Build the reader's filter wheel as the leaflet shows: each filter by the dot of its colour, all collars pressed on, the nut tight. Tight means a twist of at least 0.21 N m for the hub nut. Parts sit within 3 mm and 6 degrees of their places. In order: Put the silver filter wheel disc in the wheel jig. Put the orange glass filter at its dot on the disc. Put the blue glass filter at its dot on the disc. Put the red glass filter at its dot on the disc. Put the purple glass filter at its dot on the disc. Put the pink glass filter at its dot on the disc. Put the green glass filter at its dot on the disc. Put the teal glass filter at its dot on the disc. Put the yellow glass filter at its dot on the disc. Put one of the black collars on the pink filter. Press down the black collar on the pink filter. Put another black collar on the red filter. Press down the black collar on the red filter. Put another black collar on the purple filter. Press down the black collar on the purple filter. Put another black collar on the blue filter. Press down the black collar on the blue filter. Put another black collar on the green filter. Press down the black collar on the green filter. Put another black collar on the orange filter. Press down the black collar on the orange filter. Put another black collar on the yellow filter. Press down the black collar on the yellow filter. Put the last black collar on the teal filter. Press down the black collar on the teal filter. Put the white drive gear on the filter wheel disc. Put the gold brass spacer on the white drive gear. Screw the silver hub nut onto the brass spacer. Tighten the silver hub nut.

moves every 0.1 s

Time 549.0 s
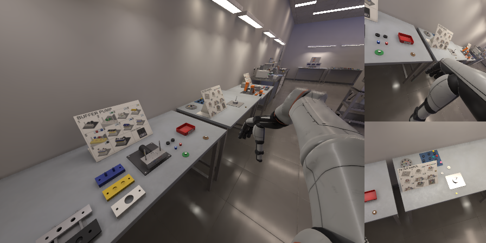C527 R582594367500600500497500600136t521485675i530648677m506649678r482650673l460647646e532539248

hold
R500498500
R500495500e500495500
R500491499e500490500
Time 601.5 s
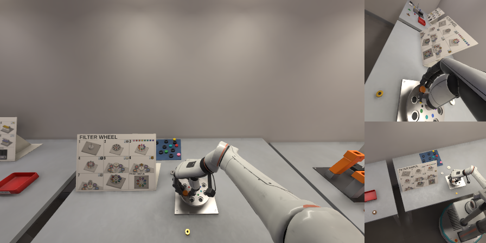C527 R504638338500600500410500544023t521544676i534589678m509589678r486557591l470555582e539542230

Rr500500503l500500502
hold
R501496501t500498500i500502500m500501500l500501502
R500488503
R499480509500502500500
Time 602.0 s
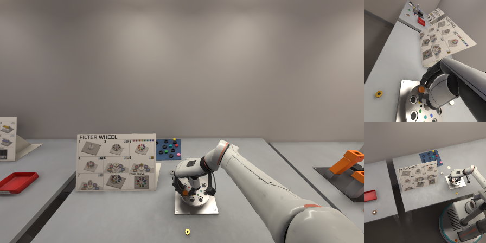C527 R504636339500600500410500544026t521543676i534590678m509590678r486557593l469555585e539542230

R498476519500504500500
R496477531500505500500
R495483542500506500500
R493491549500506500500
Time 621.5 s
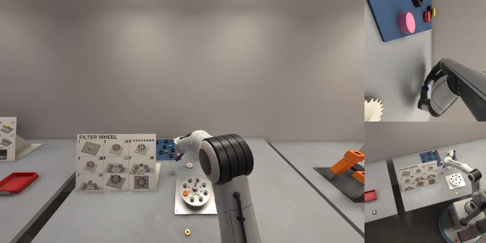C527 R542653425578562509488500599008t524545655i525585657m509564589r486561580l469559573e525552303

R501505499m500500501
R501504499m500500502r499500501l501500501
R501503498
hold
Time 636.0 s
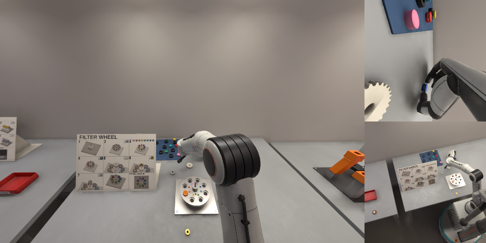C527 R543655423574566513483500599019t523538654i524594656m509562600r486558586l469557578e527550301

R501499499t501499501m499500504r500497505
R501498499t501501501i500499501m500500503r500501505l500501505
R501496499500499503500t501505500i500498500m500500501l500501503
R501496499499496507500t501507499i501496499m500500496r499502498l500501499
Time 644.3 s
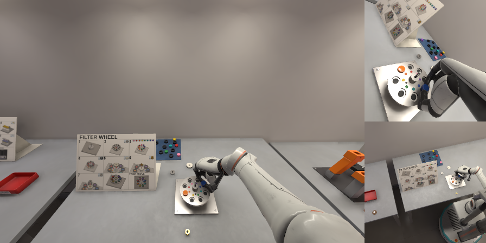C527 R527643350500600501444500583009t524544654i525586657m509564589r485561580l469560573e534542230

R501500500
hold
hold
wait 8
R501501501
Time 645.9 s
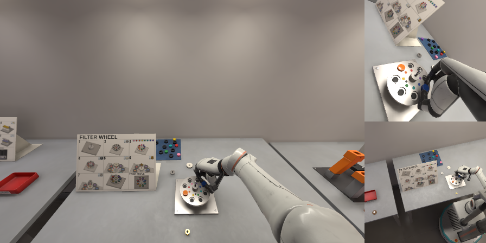C527 R528644351500600500444500583010t524544654i525585656m509564589r485561580l469560573e534542232

Rt500499500i500501500
Rt500499500i500502500
Rt500498499i500503500
Rt500498499i500503500
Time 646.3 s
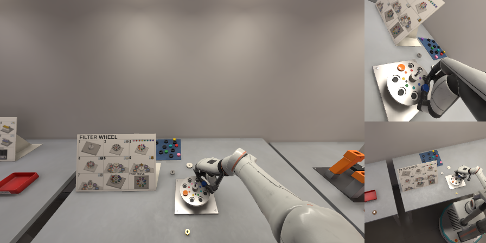C527 R528644351500600500444500583013t524542654i525587656m509564589r485561580l469560573e534542232

Rt500498500
Rt500499500i499502501
Rt500501500i499502501
hold
Ri500502501r501500500l499500500
Ri500502501
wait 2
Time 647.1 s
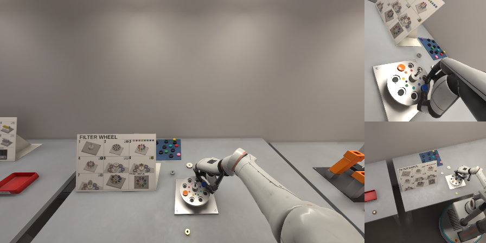C527 R528644351500600500444500583014t524541654i525589656m509564589r486561580l467560572e534542232

R497493506500499500500t500498500i499506501m500499505r499499502l501500502
R494486514500498500500i499507501m500499508r500495505l502496505
R490482526500496500500t500498501i499503500m500499508r500497509l501498505
R485483537500494500500i500499499m500500509r500499505l501498507
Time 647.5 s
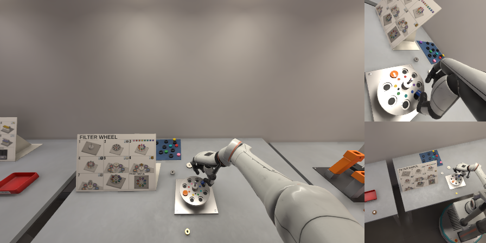C527 R524638359500600500440500580019t524538654i524595657m509563597r486557586l469557577e535541237

R480492545500493500500t500502500m500500508r500500503
R478499549500492501500t500501500m500499507r500500503l501500504
R479503550501492501500m500500503l501500502
R479505552502492501500m500500502r500500503l501500502
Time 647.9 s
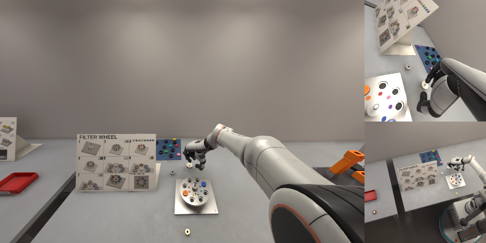C527 R515638380501600499431502572017t524540655i524594656m509562605r486557590l469557582e539538260

R479508550502492501500r500500503
R479509549502492501500r500500503l500499502
R478510550502492501500r500500503
R479510550502492501500
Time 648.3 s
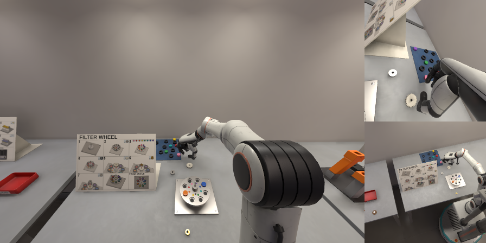C527 R506642399501600498423502564017t524540655i524594656m509562605r486557593l469556584e538543285

R478510549502492502500l501500500
R479510549502492502500
R479511550502492501500
R479510550502492501500
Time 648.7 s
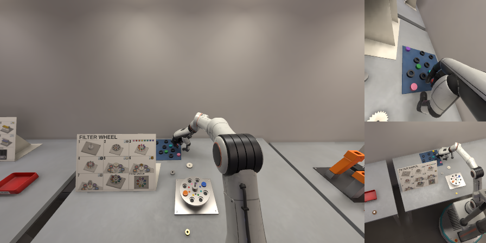C527 R495648424501600498415502552017t524540655i524594656m509562605r486557594l470556584e535555309

R481508545502493501500
R483506540502494501500
R487504529502495501500
R492502519502497501500
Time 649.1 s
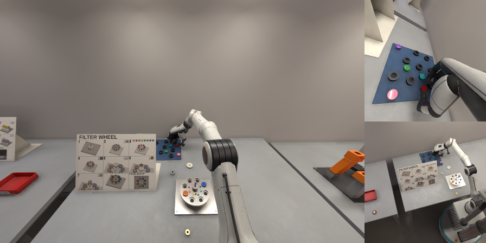C528 R488651439501600498410502544017t524540655i524594656m509562605r486557594l470556584e532572326

R498500509
R500499502
hold
hold
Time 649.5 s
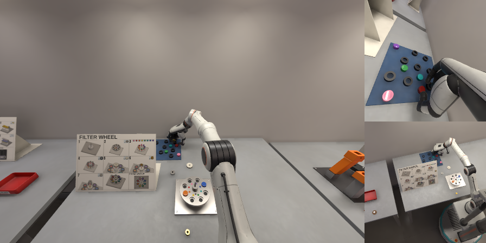C527 R488651440500600499410500544017t524540655i524594656m509562605r486557594l470556584e531575328

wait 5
R501499499
hold
R501498499
hold
hold
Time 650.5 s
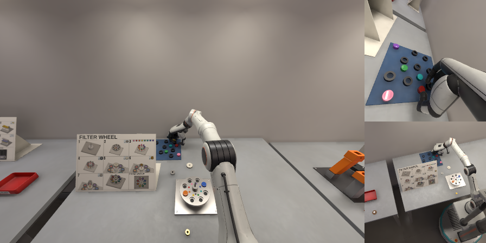C527 R488650440500600500410500544017t524540655i524594656m509562605r486557594l470556584e532575328

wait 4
R501502498
R501504497
R501506498
R501507499
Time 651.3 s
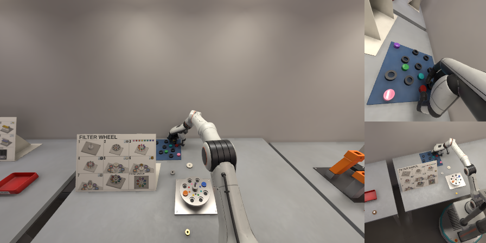C527 R488652440500600500410500544017t524540655i524594656m509562605r486557594l470556584e532574328

R500508499
R500506499
R501503499
R501501499
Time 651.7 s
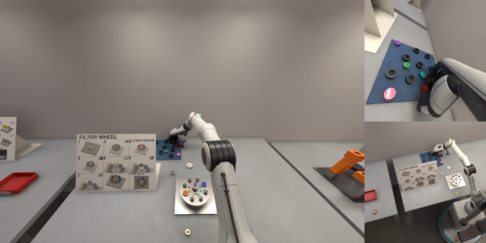C528 R488656440500600500410500544017t524540655i524594656m509562605r486557594l470556584e532575328

hold
hold
Rt500505500i500495500
hold
hold
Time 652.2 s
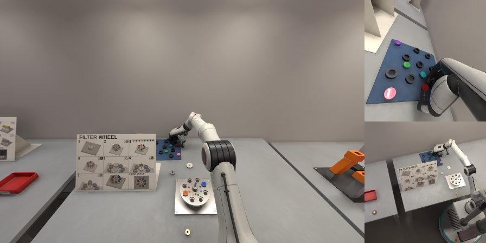C527 R488656440500600500410500544012t524543655i525591656m509562605r486557594l470556584e532575328

Rt500502500i500495500
Ri501495500
Rt500498500i500499500
Rt500499499i500499499m500500499r500500499
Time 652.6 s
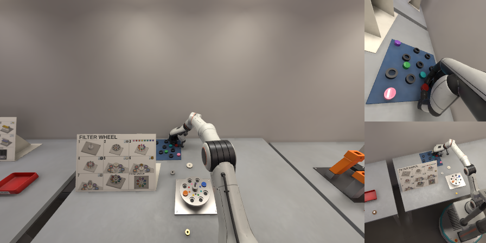C527 R488656440500600500410500544010t524544655i525587657m509562605r486557594l470556584e532575328

Rt500502498i500497498m500500495r500500496l500500496
R501498499l501500496
R501496499t501505499i501495499m500500495r500500496
R501493499m500500496r500500496l501501496
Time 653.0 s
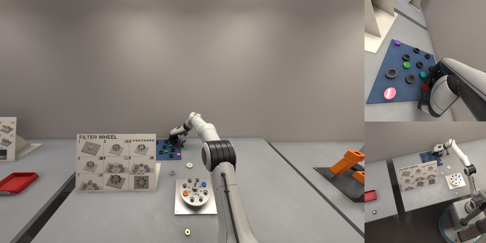C528 R488655440500600500410500544009t524544654i525586656m509562600r486557590l470556581e532575328

R500491499m500500496r499500496
R500491499m500500496r499500496l500501497
R500491499m500500496r500501496l500501497
R501493499m500500496r500501496l500501497
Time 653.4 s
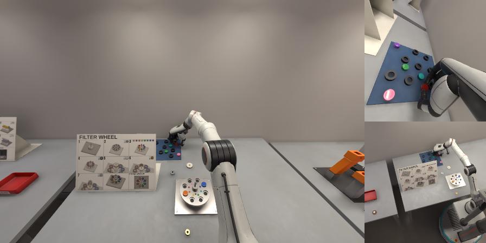C528 R488652440500600500410500544008t525544655i525586657m509562595r486557585l470557577e532574328

Rm500500496r500501496l500501497
R501498499m500501496l500501497
Rm500501497r499502498
hold
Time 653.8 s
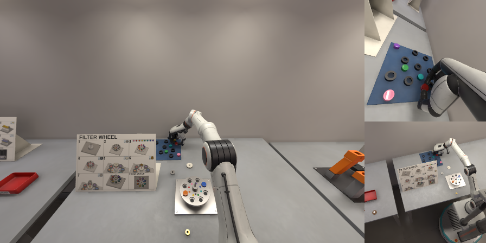C528 R488651440500600500410500544009t525544655i525586657m509563590r486558581l469559573e532574328

R501498496500499500500
R502497489500498500500m500501499r500502499l500501499
R504496479500496500500
R506494468500493500500
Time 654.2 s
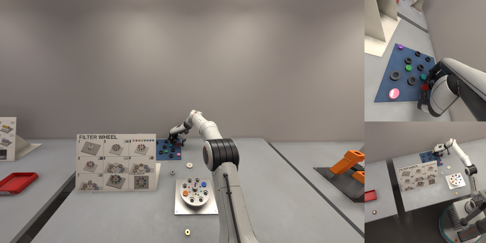C528 R489650435500600500409500541009t525544655i525586657m509564589r486561580l469560572e532570324

R507492460500491500500
R507491453500489500500
R508491449499488500500
R508491448498488500500
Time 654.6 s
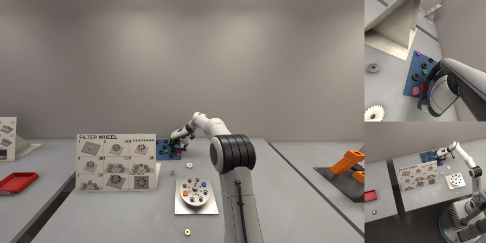C527 R492647416500600502403500526009t525544655i525586657m509564589r486561580l469560572e534557311

R508492448498488500500
R508492449498488500500
R508491448497488500500
R508491448497488500500
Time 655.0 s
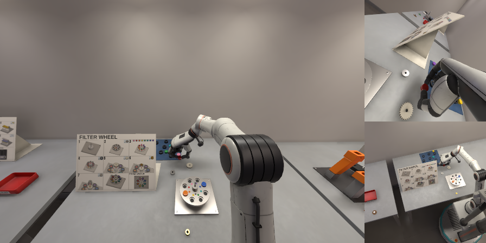C527 R495644397500600502401499511009t525544655i525586657m509564589r486561580l469560572e536547296

R509492448497488499500
R509493447498487499500
R508494448498487500500
R508496447497488500500
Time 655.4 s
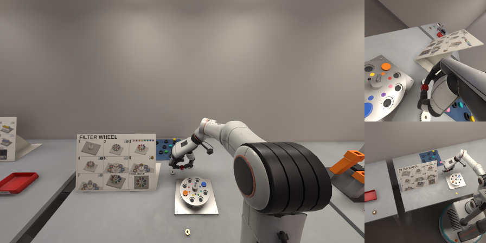C527 R499641371499600502401500490009t525544655i525586657m509564589r486561580l469560572e538541281

R508497452497489499500
R507499455498489499500
R506500465498491500500
R504500476497495500500
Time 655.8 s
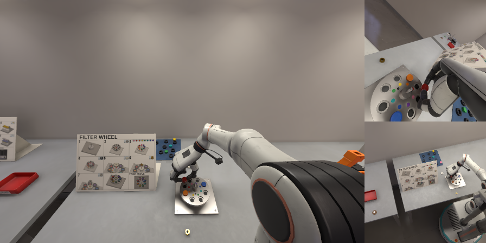C527 R502640354500600502403500476009t525544655i525586657m509564589r486561580l469560572e538539268

R503500486497497499500
hold
hold
hold
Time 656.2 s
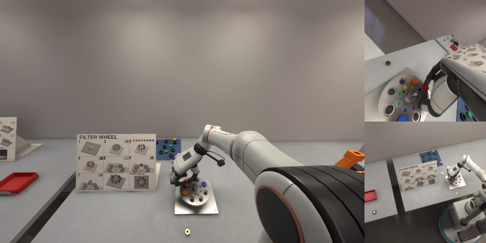C527 R503641349500600500404500472009t525544655i525586657m509564589r486561580l469560572e538539267

hold
hold
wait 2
R499501499
R499502499
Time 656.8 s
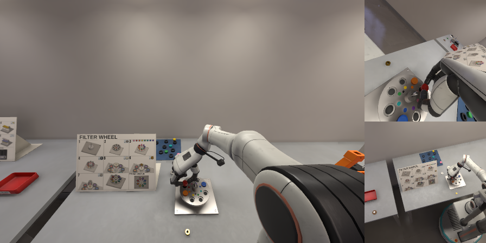C527 R503641349500600500404500472009t525544655i525586657m509564589r486561580l469560572e538539267

R499504500
R500506500
R500507499
R501506499t500503499
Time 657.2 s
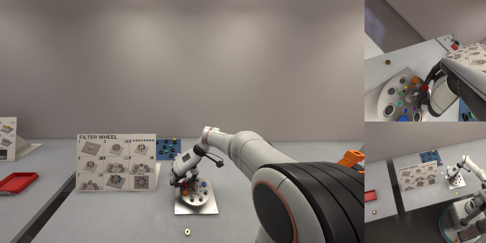C527 R502643349500600499404500472009t525544655i525586657m509564589r486561580l469560572e538539269

R501504499t500501500i500499500
Rt500499500i500501500
Rt500499500i500502500
Rt501498500i500503500
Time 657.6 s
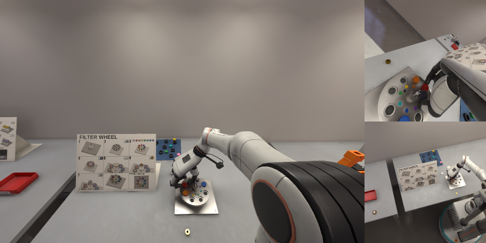C527 R502644349500600499404500472011t524543655i525587656m509564589r486561580l469560572e538539269

Rt500497500
Ri499503501
Rt500499500
R500499500t500501500i499503501
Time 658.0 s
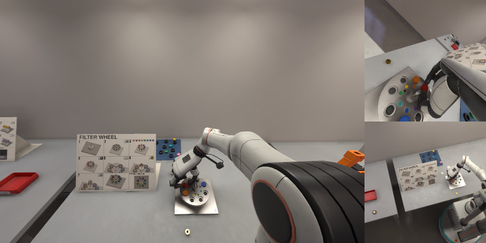C527 R502644349500600500404500472015t525540655i525589656m509564589r486561580l469560572e538539269

hold
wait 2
R501499499
R501498501t500498500i500504500m500500501r501500501l500500501
R502495508500502500500i500504500m500499507r501498506l499499502
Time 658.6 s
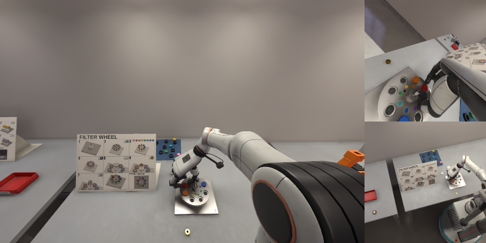C527 R502644349500600500404500472015t525541655i524592657m509564589r486561580l468560572e538539269

R503493518500505500500i500502500m500499508r500498505l500497507
R504492531500509500500m500500508r499497509l502495507
R504494543501511500500m500500508l502498507
R502497550501512500500m500499507r500499507l501501504
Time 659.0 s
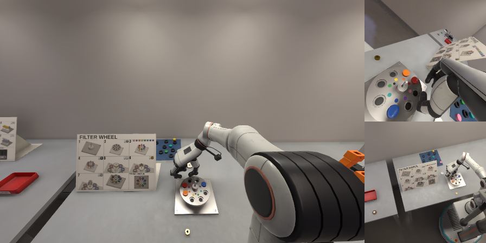C527 R504641363500600499401500484018t525540655i524594657m509563599r486557589l469555580e538540277

R499499552501512501500m500498506r500500503l500501504
R494501551501511500500r500500503
R490502547502509500500
R485504544502507500500l501499501
